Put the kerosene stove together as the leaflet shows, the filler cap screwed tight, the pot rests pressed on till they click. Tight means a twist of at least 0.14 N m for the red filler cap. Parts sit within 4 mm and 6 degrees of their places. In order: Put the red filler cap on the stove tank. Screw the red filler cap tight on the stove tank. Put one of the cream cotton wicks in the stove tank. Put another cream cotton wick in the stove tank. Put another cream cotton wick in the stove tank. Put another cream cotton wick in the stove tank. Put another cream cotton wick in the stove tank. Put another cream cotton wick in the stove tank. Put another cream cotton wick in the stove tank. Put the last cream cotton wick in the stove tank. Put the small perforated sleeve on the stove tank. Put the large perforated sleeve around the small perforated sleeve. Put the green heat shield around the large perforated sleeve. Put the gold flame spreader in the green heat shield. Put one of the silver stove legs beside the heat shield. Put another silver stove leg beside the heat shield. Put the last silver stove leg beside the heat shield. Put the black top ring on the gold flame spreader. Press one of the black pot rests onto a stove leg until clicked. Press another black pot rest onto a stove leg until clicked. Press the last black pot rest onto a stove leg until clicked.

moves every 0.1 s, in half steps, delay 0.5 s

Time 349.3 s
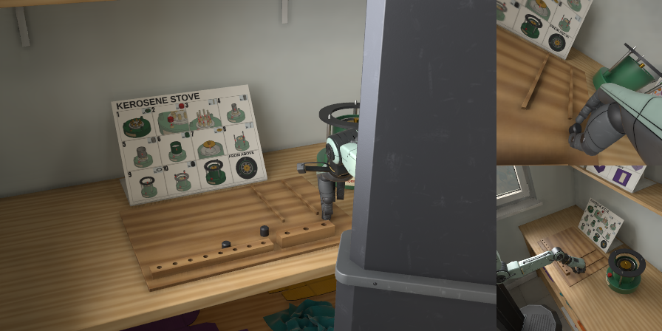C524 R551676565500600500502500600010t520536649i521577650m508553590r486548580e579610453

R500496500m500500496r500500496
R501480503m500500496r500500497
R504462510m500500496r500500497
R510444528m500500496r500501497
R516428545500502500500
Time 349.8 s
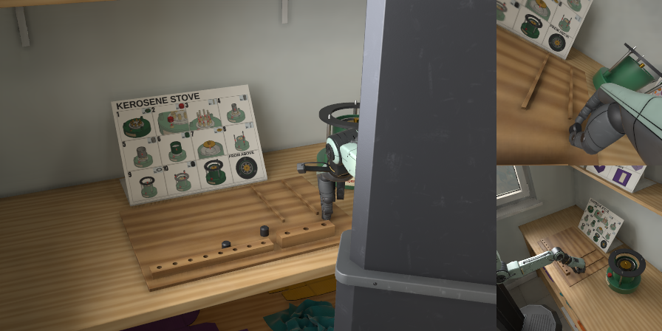C524 R551676565500600500502500600005t519539648i521575650m508552588r486548578e579610453

R518420557500504500500i502484495m500500496r500501497
R521416560498504499500
R521414560498504499500m500501497r500501497
R521412560500504500500
R521412560501504498500
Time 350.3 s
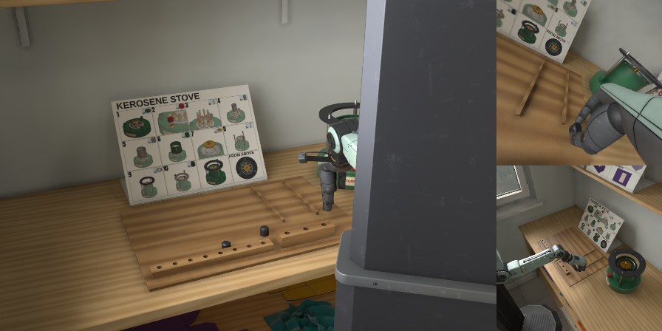C524 R552668568500600500502500600005t520539648i521574649m508552581r486549572e578610454

R522412561501504498500m500501499r500501499
R522414561500504500500
R522418563498504499500
R524430573498504499500
R529442583500506500500
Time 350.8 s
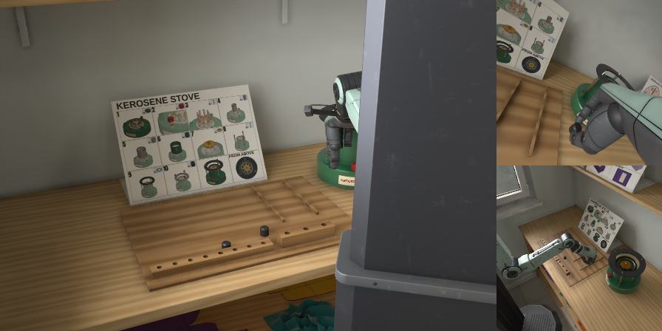C524 R557645584499600500505500600005t520540648i521574650m509553577r486550568e575609471

R532460591500506500500
R535478599501506498500
R536492601503508499500
R534498601503508499500
R535500599503506499500
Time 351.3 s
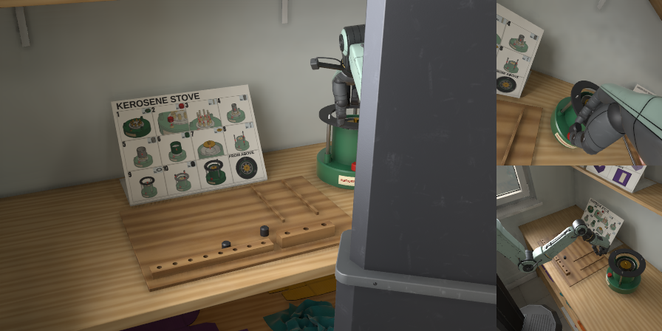C524 R564623602500600500509500600005t520540648i521574650m509554576r486551567e573603495

R535498594503506499500
R532500586504506500500
R526500580504506500500
R524502573504506500500
R522504563504504500500
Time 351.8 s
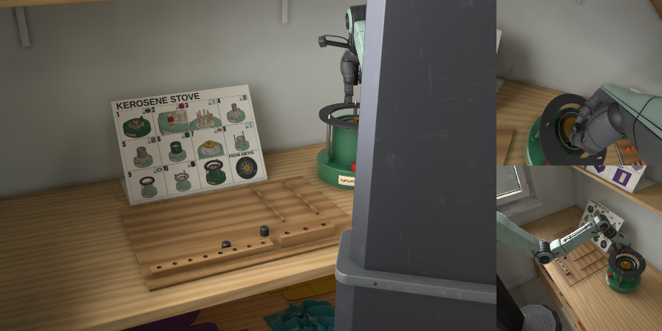C524 R573617629500600499516501599005t520540648i521574650m509554576r486551567e575590519

R518508555502504501500
R512516539
R505524519
R500524504
hold
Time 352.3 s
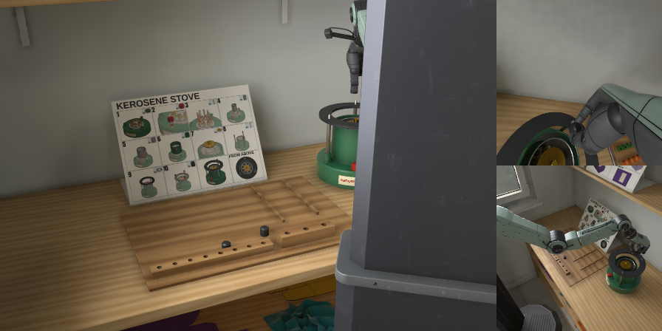C524 R581617653500600499521501598005t520540648i521574650m509554576r486551567e578572537

hold
hold
R500502500503500499500
R503512499
R502522496
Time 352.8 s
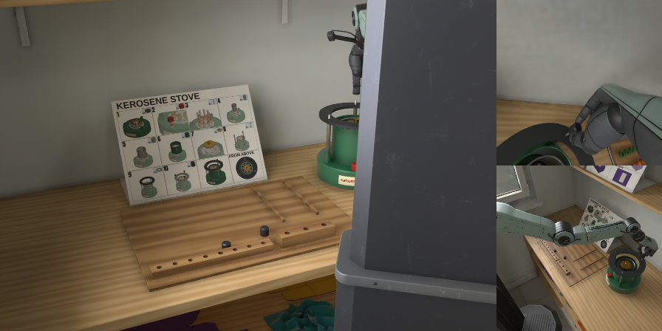C524 R584621661500600499523501597005t520540648i521574650m509554576r486551567e580561545

R502522496
R501520498
R501520498
R500520500503502499500
R500520500
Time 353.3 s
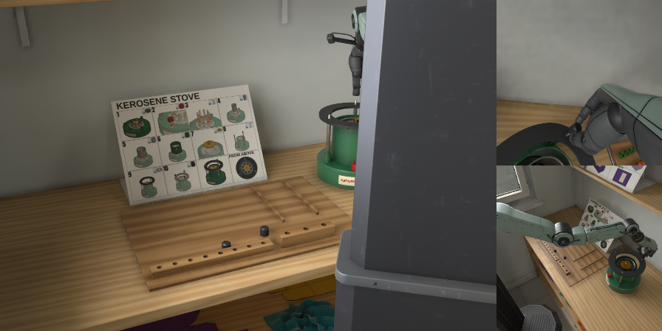C524 R585622661500600501523499597005t520540648i521574650m509554576r486551567e580562544

R500518500500500500500
R501516498
hold
hold
R501508498t502512497i502487497
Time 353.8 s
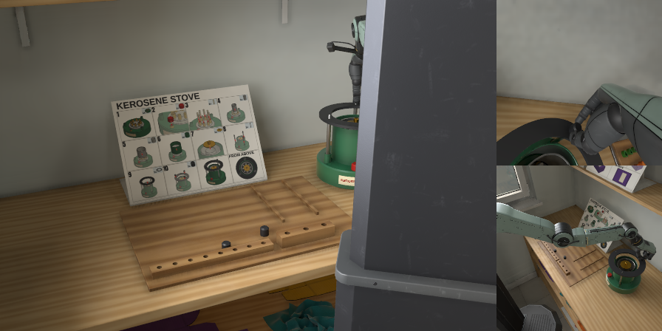C524 R585628661501600501523499597005t520540648i521574650m509554576r486551567e580563544

R499500497t501504499i501496499
R499482497t500499500i500500499
R496466494t500501500i500499500
R485460479500496500500t500501500i500499500
R474470459500494500500t500497500i500502500m500500502r500499503
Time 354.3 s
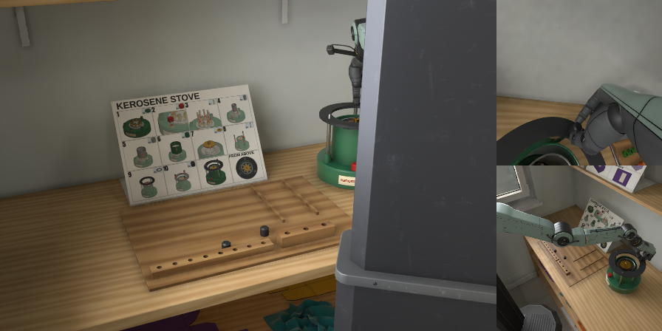C524 R585629661501600502523498597005t520540648i521575650m509554576r486551567e580562545

R469480450498492499500t500493500i499506500m500496505r500498507
R463482444498492499500t500492500i499506500m499500506r500497508
R458486435497490501500m500498506r500498507
R451492426497488501500m500501508r500499505
R445496417497488501500
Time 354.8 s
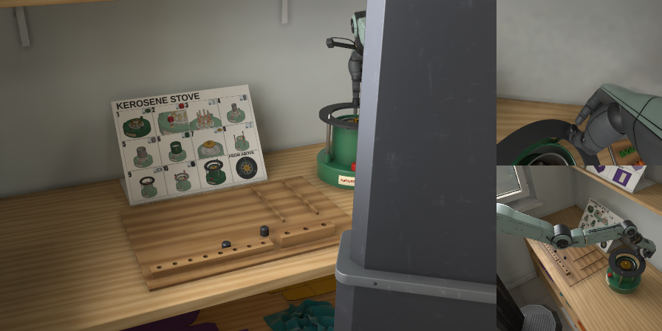C524 R583623659500600501522498598006t520539648i521575650m509554576r486551567e579567541

R443500407497486501500r500500502
R439500406497486501500m499500502
R438502408498486499500
R438502408496486498500
R438502408496486500500
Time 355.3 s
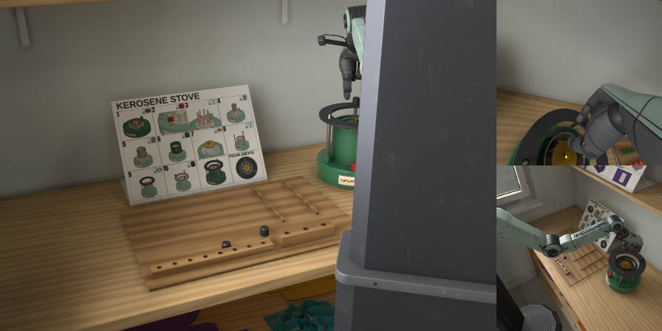C524 R572619642501600502514498599016t520531648i520581650m508552585r486548578e575583527

R438502408497486501500
R439508406497486501500
R441516407496486500500
R443528412496488500500
R445544417497488501500
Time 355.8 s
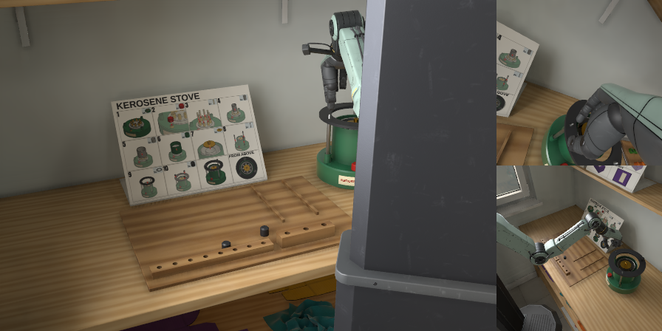C524 R556618617501600502501498600017t520531648i520581650m508552589r486548579e570597508

R448558420497488501500
R451566426497488501500
R453570429499490502500
R455572430499490502500
R455572430499490502500
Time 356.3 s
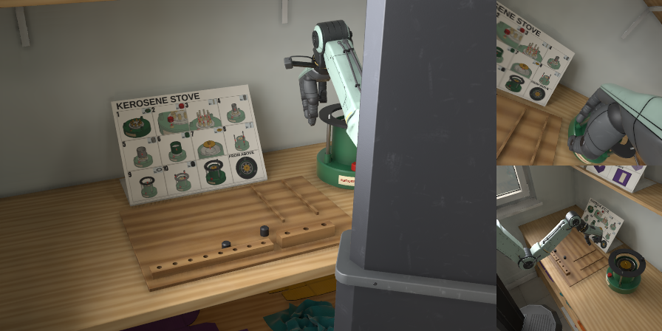C524 R540622592501600501489499599017t520531648i520581650m508552589r486548580e568605489

R455570430499490502500
R453572429499490502500
R455572430499488502500
R456568432499490502500
R463562442499492502500
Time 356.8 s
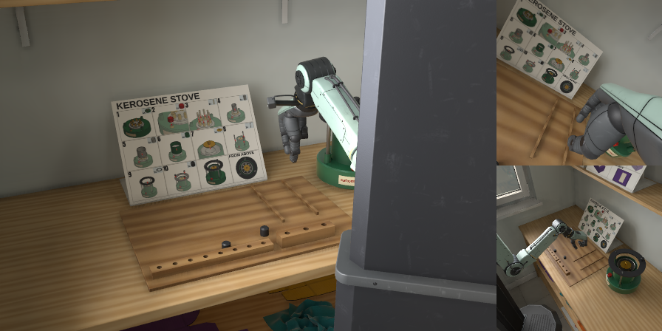C524 R526640571501600501478499598017t520531648i520581650m508552589r486548580e572609469

R472554458499494502500
R485542479498496499500
R494528493
R500512500499500502500
hold
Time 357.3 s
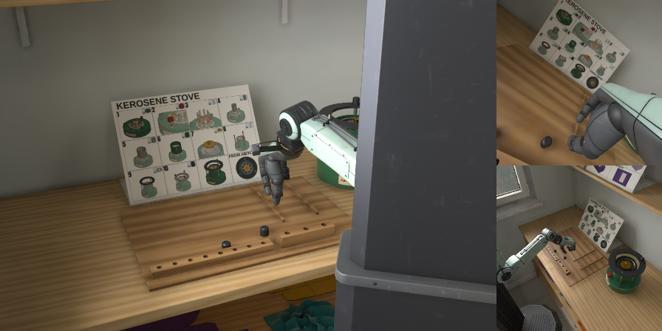C524 R514659552500600501469500595017t520531648i520581650m508552589r486548580e579610456

hold
hold
R501518498
R501534498
R501534498
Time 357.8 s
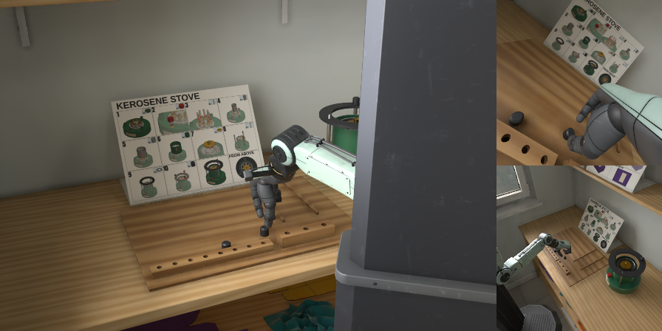C524 R510669546500600500466500594017t520531648i520581650m508552589r486548580e580610454

R501526498
R501516498
hold
hold
Rt500501500i500499500
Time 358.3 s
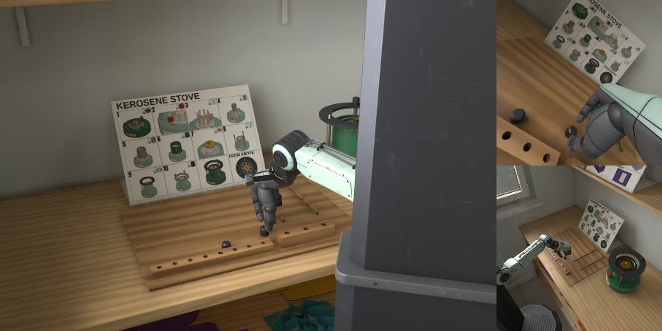C524 R510673546500600500466500594017t520531648i520581650m508552589r486548580e580610454

Rt500504500i500496500
hold
Rt500503500i501496500
Rt500503500i501496500
Ri500496500
Rt500503500i500496500
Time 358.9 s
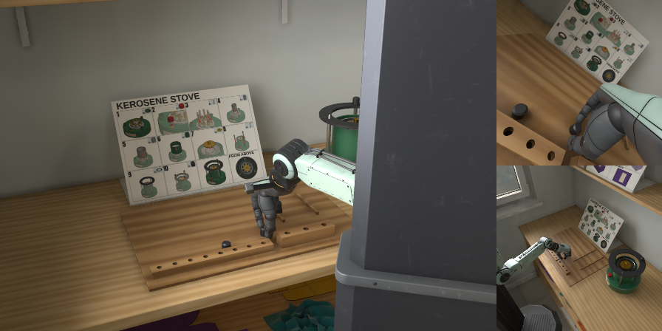C524 R510676546500600500466500594016t520531648i520581650m508552589r486548580e580610454

Rt500503500i500498500
Rt500502499i500497499
Rt500508498i501491497m500500498r500501498
Rt501515496i502484495m500500496r500500496
Rt501516495i502484495
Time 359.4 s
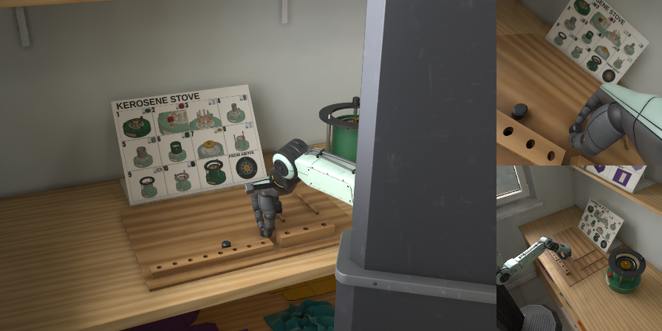C524 R510676546500600500466500594008t520536648i521575650m508552589r486548580e580610454

R502496501t502517495i503484495m500500496r500500497
R505480504m500500496r500500497
R510460508500502500500r500500497
R524444521500506500500m500500496r500501497
R540432534500508500500r500501497
R549424544500510500500m501500496r500501497
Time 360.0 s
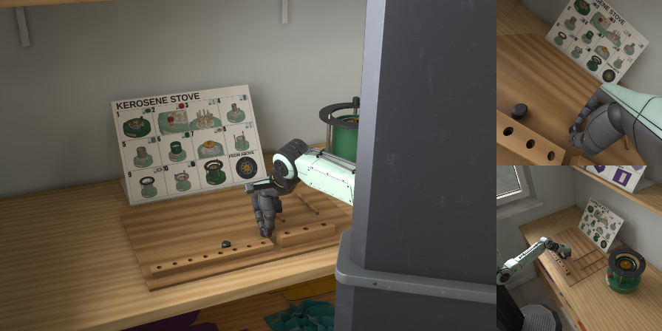C524 R510676546500600500466500594005t520538648i521573650m508552586r486548576e580610454

R552418547500512500500
R554416548499512497500m500501497r500501498
R555416546499512497500
R555416546501512498500
R555416546501512498500r500502499
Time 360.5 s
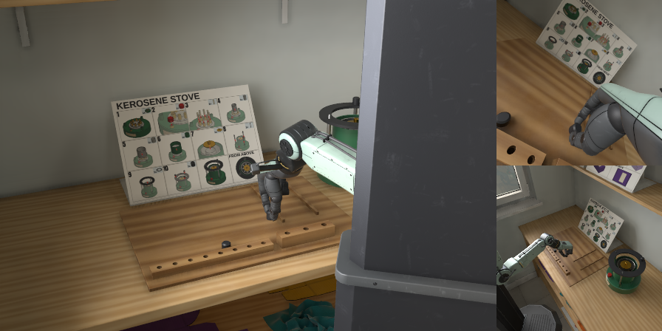C524 R515664550500600500470500595005t520538648i522573650m508553580r486549571e580610453

R554416548499512497500
R556418549499512497500
R560426553500512500500
R565436557500514500500
R573454565499516497500
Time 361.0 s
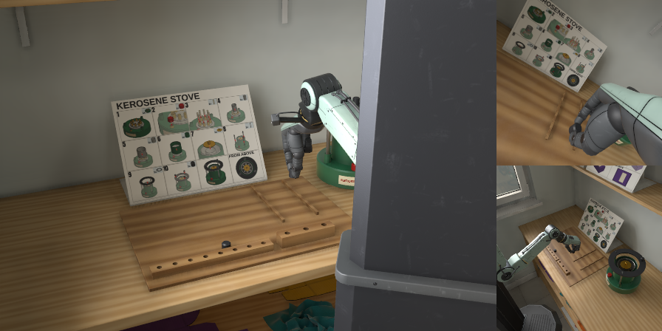C524 R530642563499600500481499598006t520538648i522573650m508554576r486550568e576610460

R580472569499518497500
R581486570501518498500
R583494571501518498500
R583498571501518498500
R583500571501518498500
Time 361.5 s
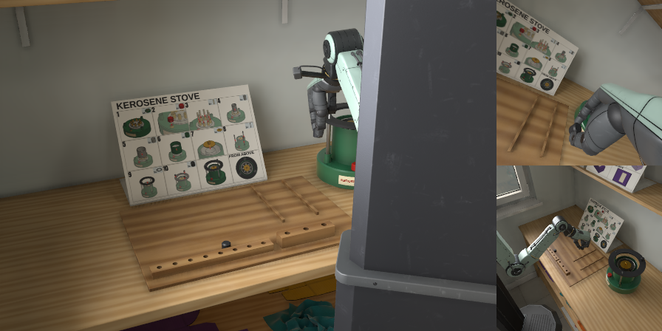C524 R546621577499600500492500600006t520538648i522573650m508554576r486552568e573608476

R583500571503520499500
R583500573503520499500
R583500573503518499500
R581500570503518499500
R573504560501516498500
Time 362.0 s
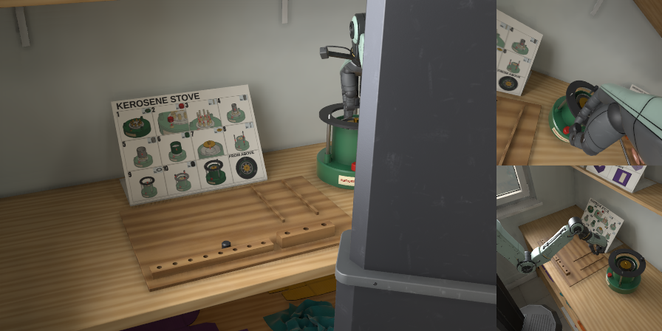C524 R569617596500600499509501600006t520538648i522573650m508554576r486552568e575604492

R559510550501512498500
R533518531503508499500
R511524511
R502518501
hold
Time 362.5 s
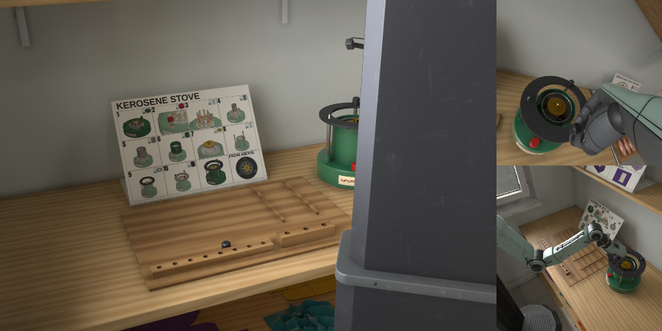C524 R592617615499600499526501597006t520538648i522573650m508554576r486552568e582597508

Rt503516495
hold
R499502502501500498500
R498512499503500497500
R499522497504500495500
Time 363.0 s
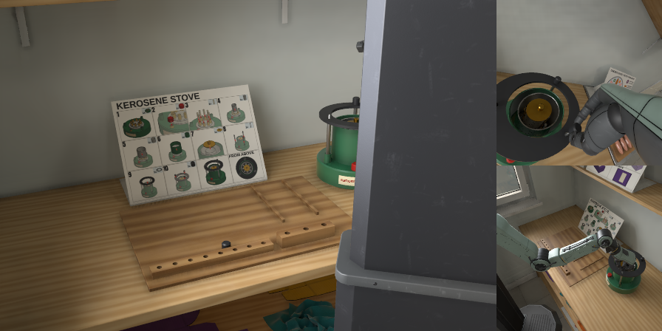C524 R601621623500600499532501595006t520538648i522573650m508554576r486552568e585594513

R498524499
R499520502501500498500
R500520500501500498500
R500520500
R500520500
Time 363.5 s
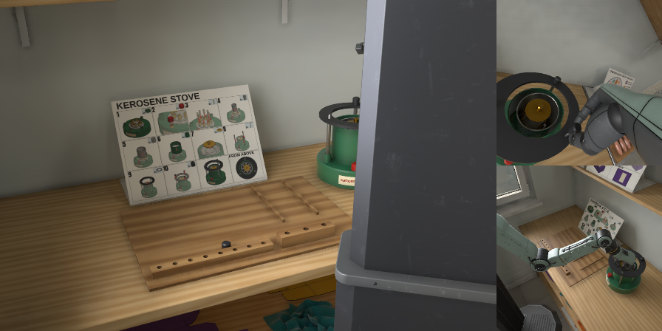C524 R601622623501600501532499595006t521538648i522573650m508554576r486552568e584594512

R499518497
R499514497
hold
hold
R500508500t501508498i501492498
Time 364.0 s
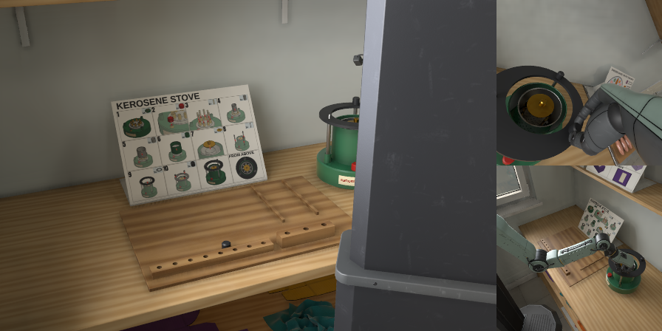C524 R601628623503600502532497595006t521538648i522573650m508554576r486552568e583596509

R500500500t500499500i500499500
R499484497i500501500
R493468495500496500500t500501500i500499500
R473468480500486500500t500501500i500499500
R453482461500474500500t500499500i500502500m500500502r500499502
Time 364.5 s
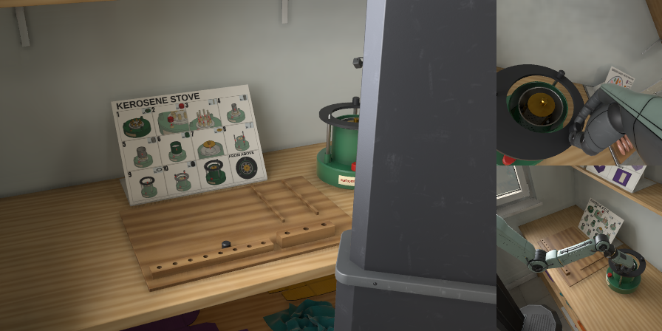C524 R601629623503600503532496595005t521539648i522573650m508554576r486552568e583596509

R441494450498468499500t499494500i499507499r500498506
R436500446497464501500t499494501i498507500m500499508r500499506
R434502445497462501500t499495500m500499505r500499507
R434502445497462501500m500497506r500499506
R433500447497462501500t500499500m500498505r500498505
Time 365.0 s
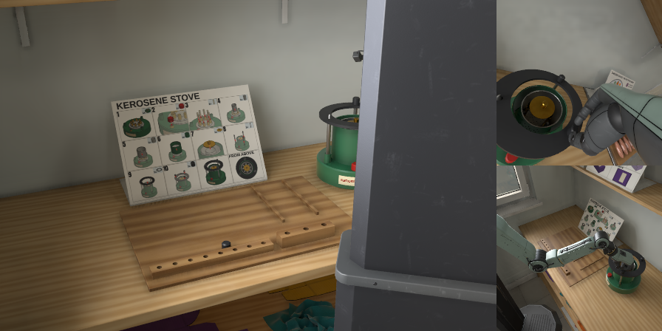C524 R598624621503600503528497596006t521538648i522574650m508554576r486552568e583597508

R434500445497462501500m500499504
R434500445497462501500
R432500444497462501500m500501502
R433500447497464501500
R433502447497462501500m500501502
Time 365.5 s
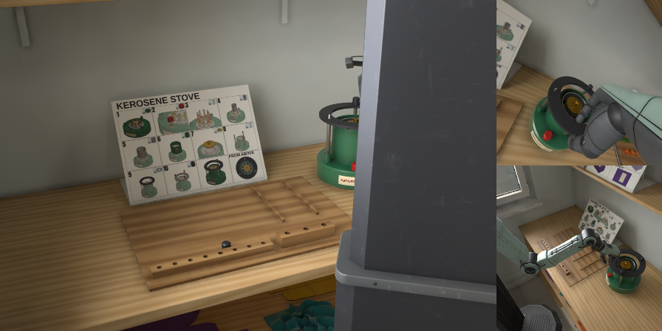C524 R581624606503600503494497600016t520531648i520581650m508552583r486550577e580602497

R434502445497462503500m500501501
R432502444497462503500m500501501
R431500446499462502500
R433500447499462502500
R434504445497462501500
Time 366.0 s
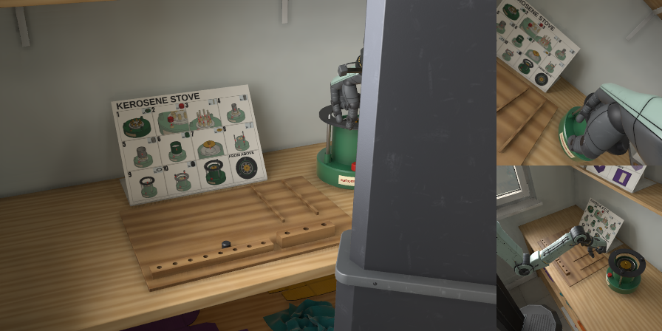C524 R562624591503600503460498592016t520531649i520581650m508551588r486548580e577606487

R434508445497462501500
R434518445497462501500
R434528445497462501500
R431540446497462501500
R433550447497464501500
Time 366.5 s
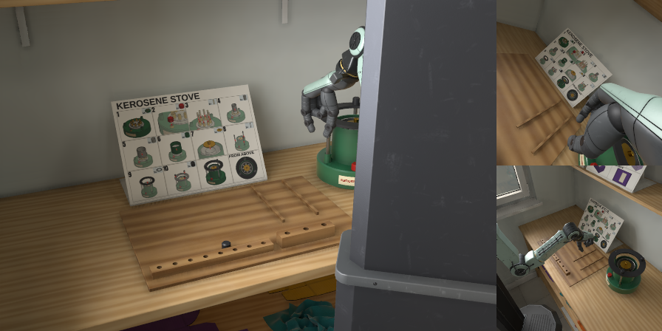C524 R544624576501600503431499572016t520531649i520581650m508552589r486548580e575607481

R434558445497464501500
R434558445499462502500
R434560445499462502500
R433560447497464501500
R434560445497464501500
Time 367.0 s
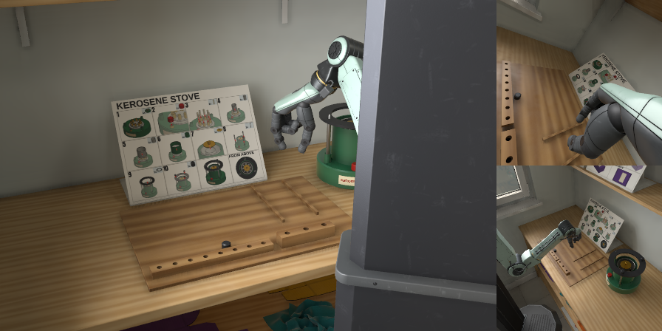C524 R526630561501600502410500543016t520531649i520581650m508552589r486548580e573608476

R433560447499462502500
R434560445499462502500
R435558447499464502500
R444554453499470502500
R454548464499476502500
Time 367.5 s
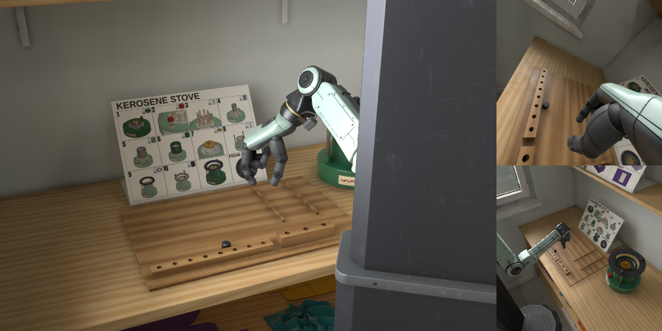C524 R507646546501600501400501509016t520531649i520581650m508552589r486548580e571609472

R474540479499486502500
R490530494499494502500
R498516499
hold
hold
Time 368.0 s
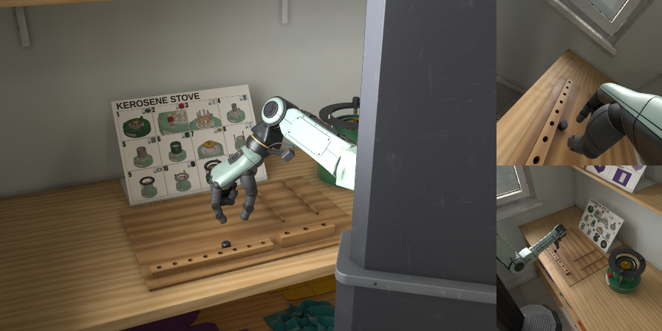C524 R490662532501600501403501476016t520531649i520581650m508552589r486548580e566608474

hold
R502518496
R504534495
R503534497
R500526500
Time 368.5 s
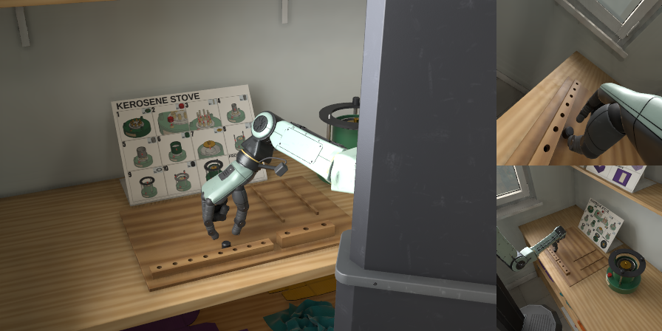C524 R486669529500600500405500469016t520531649i520581650m508552589r486548580e565608475

R500514500
hold
R500500500
Rt500502500i500497500
Rt500505500i501494500
